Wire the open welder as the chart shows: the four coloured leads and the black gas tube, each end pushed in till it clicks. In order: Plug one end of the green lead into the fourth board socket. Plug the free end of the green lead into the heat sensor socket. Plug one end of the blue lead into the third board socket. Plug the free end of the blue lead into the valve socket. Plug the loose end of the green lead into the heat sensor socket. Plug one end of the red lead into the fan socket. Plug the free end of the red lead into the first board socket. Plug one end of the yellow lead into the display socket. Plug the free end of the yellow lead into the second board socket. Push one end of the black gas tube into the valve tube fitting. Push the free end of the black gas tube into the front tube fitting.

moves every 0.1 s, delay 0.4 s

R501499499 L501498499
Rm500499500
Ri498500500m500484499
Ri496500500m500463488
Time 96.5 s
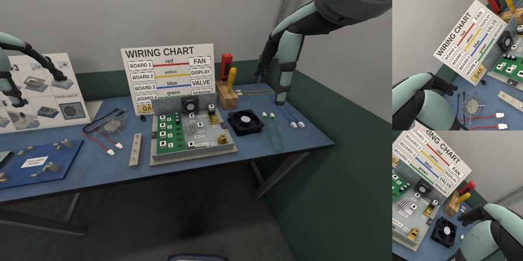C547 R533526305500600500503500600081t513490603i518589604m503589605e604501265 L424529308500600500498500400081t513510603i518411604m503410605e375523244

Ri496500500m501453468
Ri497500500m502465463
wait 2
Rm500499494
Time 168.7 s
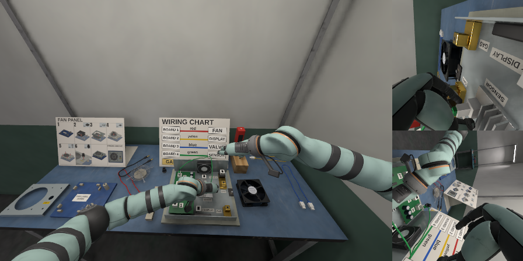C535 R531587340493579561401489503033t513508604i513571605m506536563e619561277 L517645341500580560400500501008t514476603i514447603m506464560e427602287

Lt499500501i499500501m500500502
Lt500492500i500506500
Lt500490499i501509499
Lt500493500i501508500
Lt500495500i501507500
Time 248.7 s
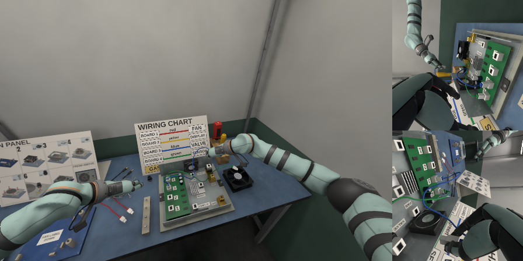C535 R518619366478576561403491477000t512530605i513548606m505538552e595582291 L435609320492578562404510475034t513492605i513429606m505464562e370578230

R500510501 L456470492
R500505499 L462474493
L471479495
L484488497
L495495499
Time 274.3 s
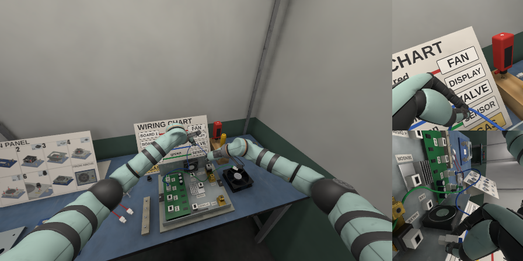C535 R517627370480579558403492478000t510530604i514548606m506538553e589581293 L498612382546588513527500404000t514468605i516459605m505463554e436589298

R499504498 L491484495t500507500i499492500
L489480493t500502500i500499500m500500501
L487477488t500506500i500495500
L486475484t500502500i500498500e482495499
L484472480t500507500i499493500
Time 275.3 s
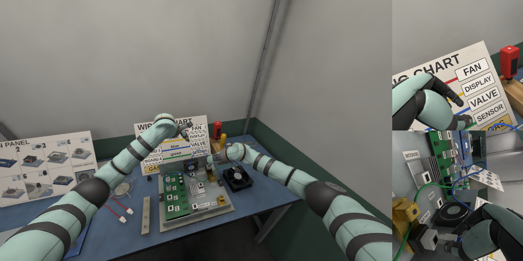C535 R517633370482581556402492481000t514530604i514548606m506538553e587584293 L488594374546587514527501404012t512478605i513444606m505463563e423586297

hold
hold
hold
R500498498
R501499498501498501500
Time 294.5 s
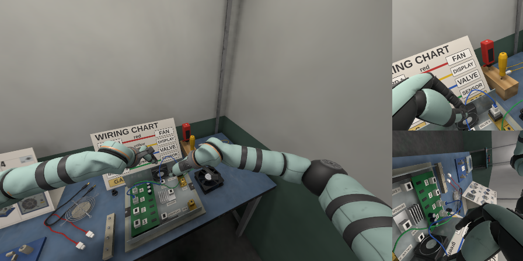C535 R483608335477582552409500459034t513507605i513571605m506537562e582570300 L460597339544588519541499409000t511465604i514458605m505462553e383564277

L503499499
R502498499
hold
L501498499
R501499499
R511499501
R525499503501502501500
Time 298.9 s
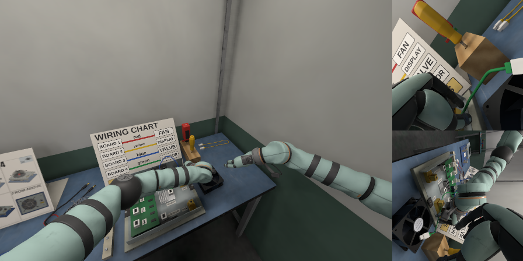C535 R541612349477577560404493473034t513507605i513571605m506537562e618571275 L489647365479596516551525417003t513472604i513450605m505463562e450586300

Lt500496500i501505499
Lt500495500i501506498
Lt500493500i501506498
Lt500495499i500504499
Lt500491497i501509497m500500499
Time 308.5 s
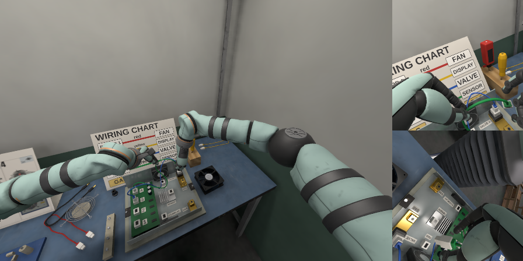C535 R481606345459580544501548412018t513518604i513560605m506536562e555549305 L461597338544588520541500409000t513468606i514456606m505462553e385572276

Ri499505501m500500501
Rt499499501i499501501
Rt500504501
R501498498i500496500
Rt500505500i500495500
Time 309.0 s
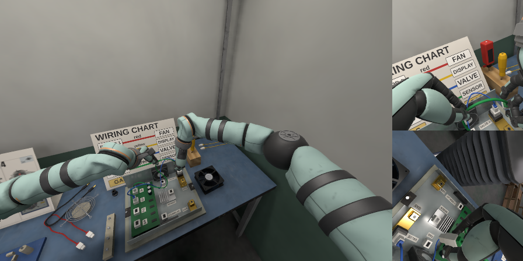C535 R480608346459580544501548413013t513521604i513558605m505536562e554550305 L461597338544588520541500409000t513468606i514456606m505462553e385572276

Rt500505500i500495500
Rt500505500i501495500
Rt500505500i501495500
Rt500505500i501495500
Rt501509497i501491497m500500499
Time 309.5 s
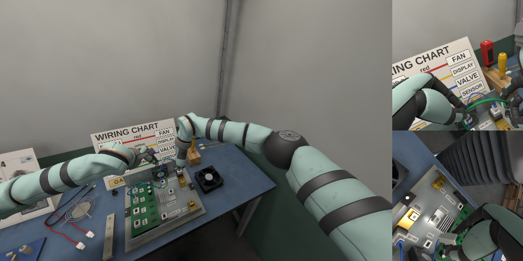C535 R480607345459580544501549413006t513527605i513553605m505536562e554550305 L461597338544588520541500409000t513468606i514456606m505462553e385572276

Rt502519492i503482492m500500497
Rt503526487i505475487
Rt503527487i505474487m500500497
Rm500500497
hold
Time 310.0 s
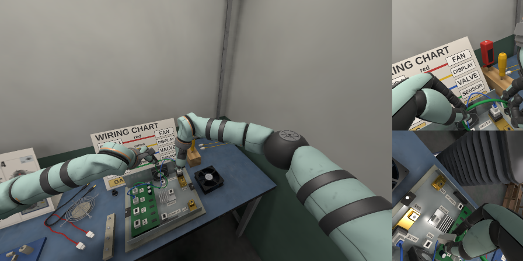C535 R480607345459580544501549413000t513530605i513549605m505537561e554550305 L461597338544588520541500409000t513468606i514456606m505462553e385572276

Rm500500497
hold
Lt501490496i501508497m500501502
Rm500500498 Lt501502498i500496499m500502506
Lt500510499i499486500m500501506
Lt500511499i499486499m500500505
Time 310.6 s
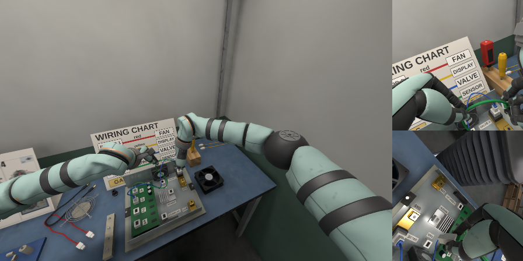C535 R480607345459580544501548413000t512531604i513549605m505537556e554550305 L461597338544588520541500409000t513468606i514456606m505462553e385572276

Rm500501498 Lt500510500i499488500
Lt500505500i499496500m500500502
Lt500501500i500499500m500500502
Lt500502500i500498500
Lt500505500i500495500m500500502
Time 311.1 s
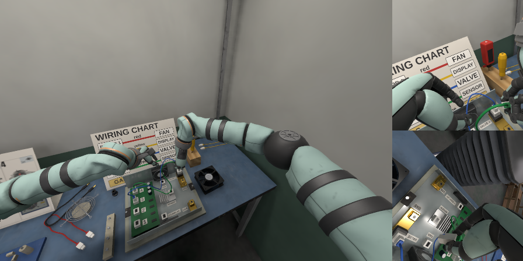C535 R480607345459580544501548413000t512531604i513549605m505537554e554550305 L461597338544588520541500409012t513478604i513443605m505463560e385572276

hold
hold
hold
hold
L500497499t500501500
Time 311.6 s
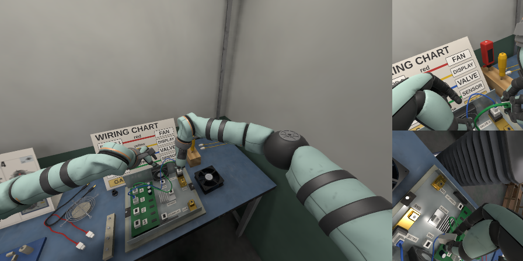C535 R480607345459580544501549413000t512531604i513549605m505538553e554550305 L461597338544588520541500409020t513483604i513438605m505464562e385572276

L498493498
R501499499500501501500 L496488496t500502500i500498500
R500502498498504502500 L493484495
R499505496497508503500 L490481493t500502500i500498500
R498508495496512504500 L486480489t500502500i500498500
R497510494495514506500 L481480486t500503500i500498500
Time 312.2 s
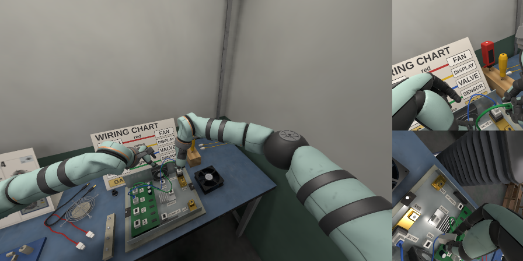C535 R480608346459580544500548413000t512531604i513549605m505538553e554550305 L460594338544588520541500409023t512485604i513436605m505464562e384570276

R496510494494515507500 L476482481t500504500i500496500
R496510494494515506500 L472484478t500502500i500498500
R496510494494515506500 L475486479t500504500i500496500
R496510495495515506500 L482489483
R497510496495515506500 L492494490
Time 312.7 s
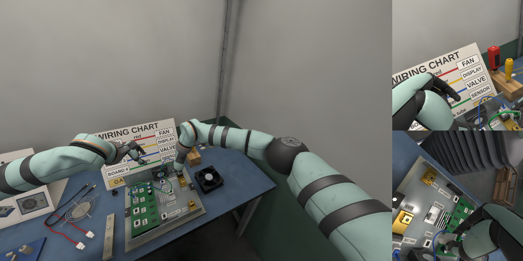C535 R478613344462580546476539411000t512531604i513549605m505538553e557557305 L450585331544588520541501409028t512489604i513433605m505464562e375558265

R497511496494514507500
R496512496494514507500
R496511495495515506500
R496510494495515506500
R496509493495515506500
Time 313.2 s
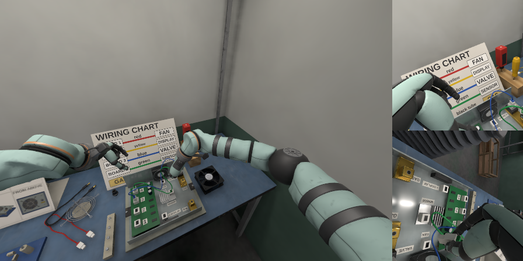C535 R475620342466582547448525419000t512531604i513549605m505538553e561566305 L442581325544588520541501409033t512492604i512429605m505464562e371547252

R496510493494515506500
R497511495494515507500
R497510495495514507500
R497509495495514506500
R497511495495513505500
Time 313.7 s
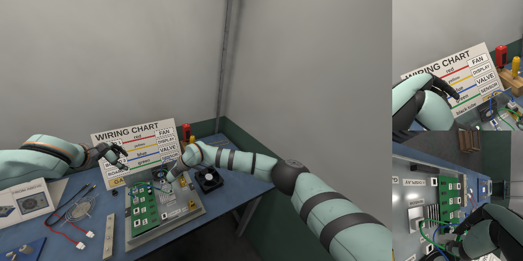C535 R473626339471583547424510436000t512531604i513549605m505538553e565574302 L442581325544588520541500409033t512492604i512429605m505464562e371547252

R497513496496510504500
R498513497498506503500
R500514498499503501500
R501513499
R501510499
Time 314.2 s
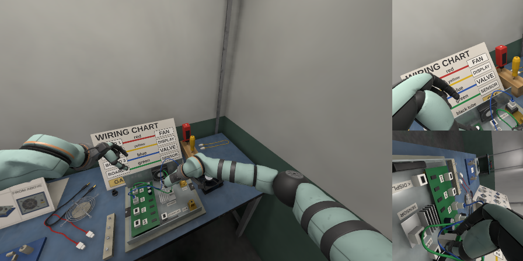C535 R470633337474585546410496456000t512531604i513549605m505538553e566582299 L441581325544588520541500409033t512492604i512429605m505464562e370547252

R501505499
hold
hold
hold
R503499496502502502500
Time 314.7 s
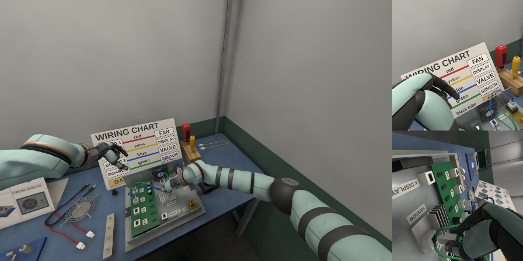C535 R470640337475585545409495459000t512531604i513549605m505538553e565586297 L441581325544588520541500409033t512492604i512429605m505464562e371547252

R505499493502502503500
R505499491501501502500
R504500492
R502502495
R501503498
R499501502
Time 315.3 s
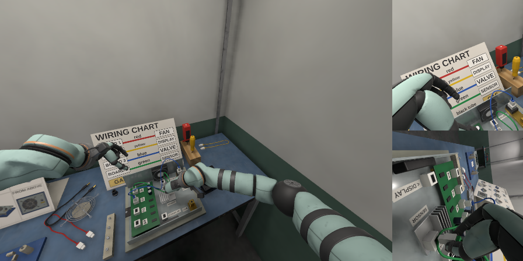C535 R471640336474584548408493461000t512531604i513549605m505538553e568588296 L442581325544588520541500409033t512492604i512429605m505464562e371547252

R498499505
R498498506
R498498506
R498499506
R498499506
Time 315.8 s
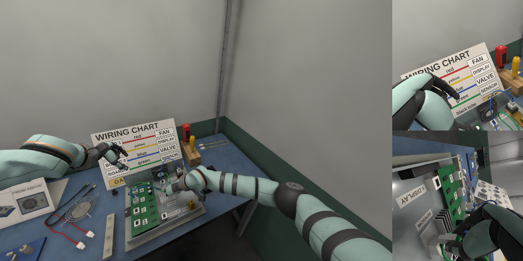C535 R471642335473584548408493461000t512531604i513549605m505538553e568588296 L441581325544588520541500409033t512492604i512429605m505464562e370547252

R498498506
R498498505t505526488
R499498503
hold
R502496497
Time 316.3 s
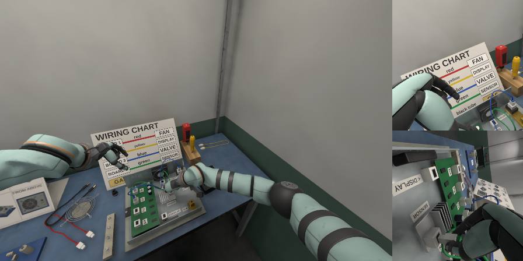C535 R470642339473584547408493461000t512531604i513549605m505538553e564588296 L441581325544588520541500409033t512492604i512429605m505464562e370547252

R503495494
R504496492
R504498491
R503499493
hold
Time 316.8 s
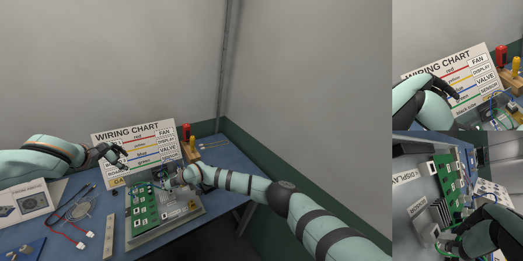C535 R469641340473584548408493461000t512531604i513549605m505538553e564588296 L442581325544588520541500409033t512492604i512429605m505464562e371547252

hold
hold
R501499499501500501500
R502500499
R501501499501500501500
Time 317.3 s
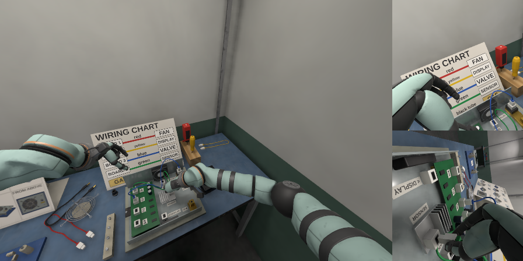C535 R470641337473584548408493461000t512531604i513549605m505538553e566588296 L441581325544588520541500409033t512492604i512429605m505464562e370547252

R500501499
R501501498
R501501498
R500502499
R500503499
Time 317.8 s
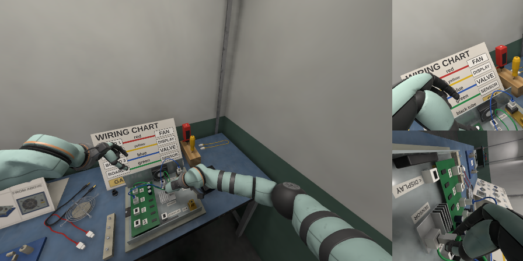C535 R470642338472583549408493461000t512531604i513549605m505538553e566589296 L441581325544588520541500409033t512492604i512429605m505464562e370547252

R500503499
hold
R501501499
hold
R501501499
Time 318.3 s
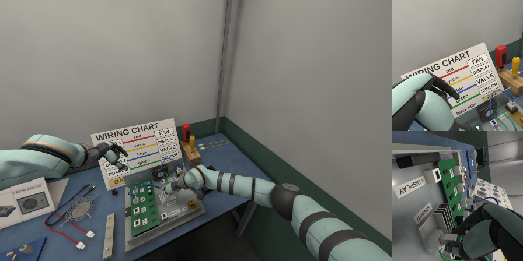C535 R470643338472583549408492461000t511531604i513549605m505538553e566590296 L441581325544588520541501409033t512492604i512429605m505464562e370547253

R501503499
R501505499
R501506499t507526487
R501507499
R501509499
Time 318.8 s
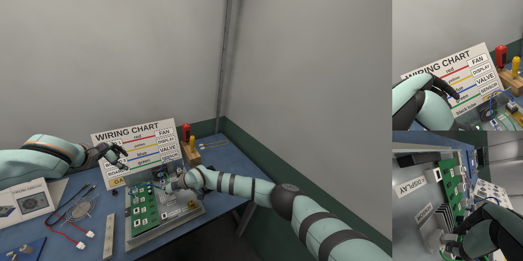C535 R470644338472583549408492461000t511531604i513549605m505538553e566590296 L441581325544588520541500409033t512492604i512429605m505464562e370547253

R501508500
hold
Rt505526488
R501503499
R501500499
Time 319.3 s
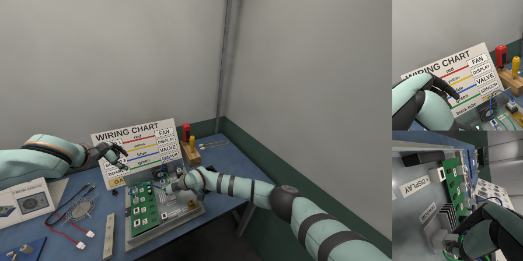C535 R470645338472582549408492461000t511531604i513549605m505538553e565591295 L441581325544588520541501409033t512492604i512429605m505464562e370547253

R500500500
hold
R501500499
hold
hold
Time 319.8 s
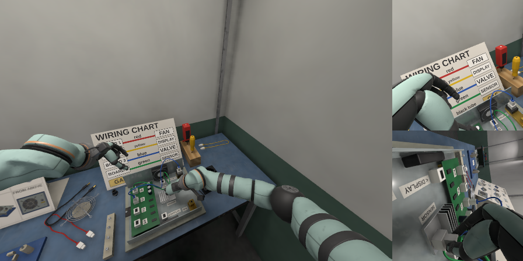C535 R470645338472583549408492461000t511531604i513549605m505538553e566591295 L441581325544588520541500409033t512492604i512429605m505464562e370547252

R501499499e500497502
R501497499
R501495499
R501495499
hold
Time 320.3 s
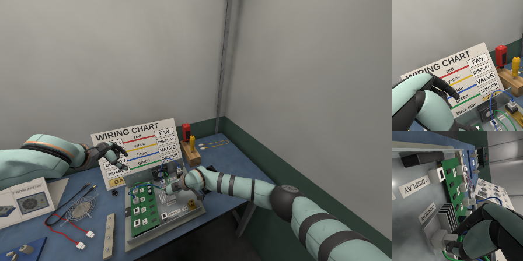C535 R471645337472583549408492461000t511531604i513549605m505538553e566590295 L441581325544588520541500409033t512492604i512429605m505464562e370547252

hold
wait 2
R501494498
R502493498
hold
R501496498t502526487
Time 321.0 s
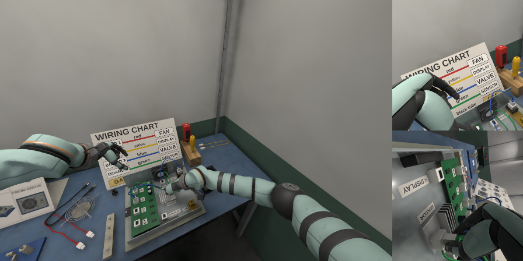C535 R471644337472583549408493461000t512531604i513549605m505538553e566589295 L442581325544588520541500409033t512492604i512429605m505464562e371547252

hold
hold
R502499499
R502502499
R502504498
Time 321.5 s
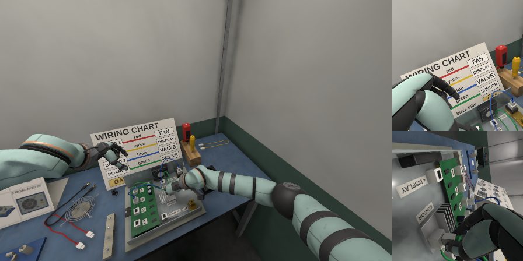C535 R471643337472583549408493461000t512531604i513549605m505538553e567589295 L442581325544588520541500409033t512492604i512429605m505464562e371547252

R502506499
R502508500
R502509500
R502508500
R502506500
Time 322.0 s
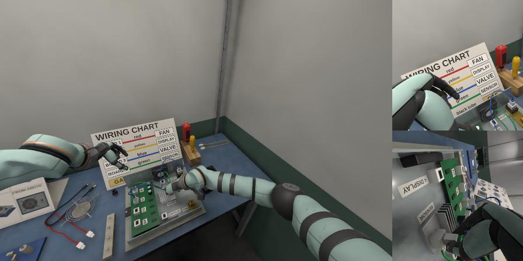C535 R471644338472583549408492461000t510532604i513550606m505538553e566590296 L442581325544588520541501409033t512492604i512429605m505464562e370547253

R502502500
R502498500
R502497500
hold
hold
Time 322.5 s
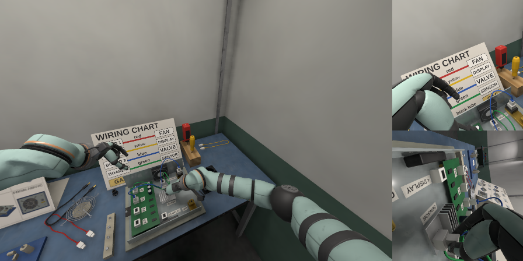C535 R471645338472582549408492461000t509532603i513550606m505538553e566590296 L441581325544588520541501409033t512492604i512429605m505464562e370547253

R502497499
R502494500
R501493500
R501493499
hold
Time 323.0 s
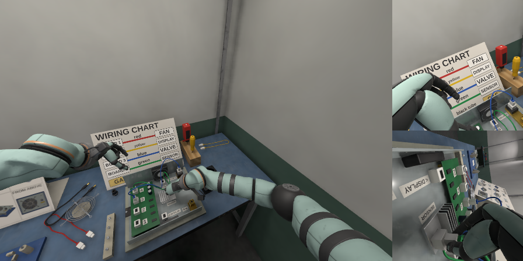C535 R471645337472583549408492461000t510532604i513550606m505538553e566590295 L442581325544588520541500409033t512492604i512429605m505464562e371547252

Rt502525488i505473486
hold
hold
hold
Rt501516494i503483493
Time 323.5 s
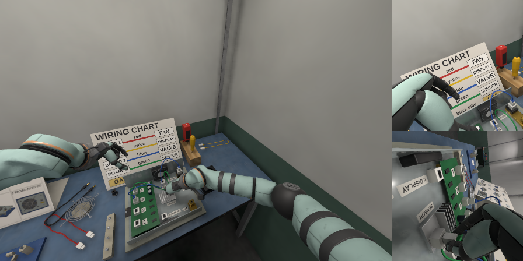C535 R471644337472583549408493461000t512532604i513550606m505538553e567589295 L442581325544588520541500409033t512492604i512429605m505464562e371547252

Rt500503499i500497499
Rt500499500i499501500
Rt499499500i497501500
Rt499498500i499501500
Rt500498499i500502499
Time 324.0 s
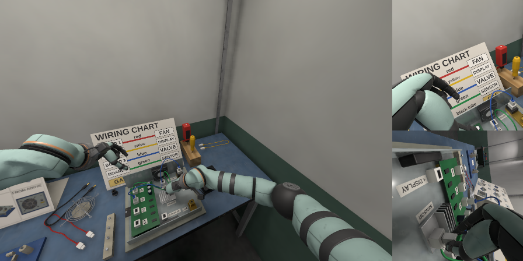C535 R471643337472583549408492461000t512531604i516550606m505538553e567589295 L442581325544588520541500409033t512492604i512429605m505464562e371547252

Rt500492500i499506499m500499502
Rt501490500i499510499m500500504
Ri499506500m500500506
Ri500502500m500500505
Ri500499500m500500505
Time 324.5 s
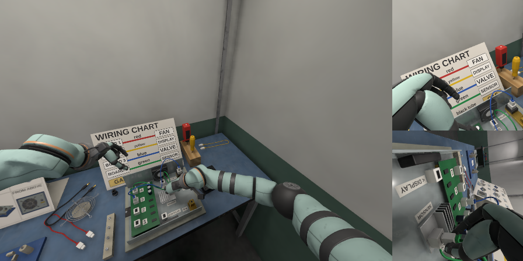C535 R471643338472583549408493461005t512528604i514553606m505538553e567589296 L441581325544588520541500409033t512492604i512429605m505464562e370547252

Rm500499504
hold
R501498499501499498500
R500498498502499496500
R500498497503499495500
